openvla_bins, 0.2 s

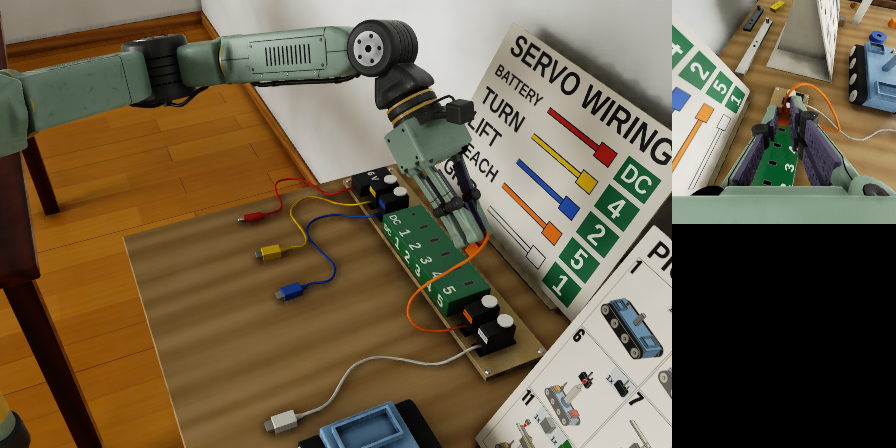R 166 3 830, 44 90 -5, -79 36 -49, 15. Base. Camera 678, 0 -75 -66

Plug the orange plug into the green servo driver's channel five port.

128 134 140 96 162 130 0 128 128 128
